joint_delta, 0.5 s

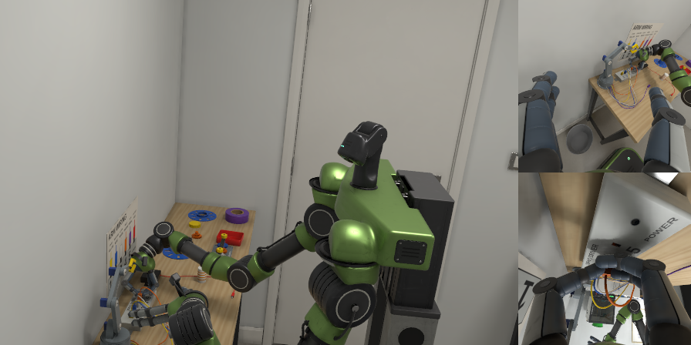R joints 26 38 65 59 -86 147, 670 -324 44, -7 59 -80, -91 -37 -19, 0, tips 0 -8 128, 12 -2 126, -12 14 131. L joints 20 18 137 97 -107 86, 499 139 316, 67 -63 -39, -63 -76 14, 126, tips 0 75 145, 12 -74 147, -12 -74 147. Torso joints 504. Base. Camera 255 1310 1046, 3 -95 -30, -99 -6 9

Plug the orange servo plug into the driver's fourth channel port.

R498498483500511486500t500514491i500495496m500479487 L499501498499500499500 B500500500
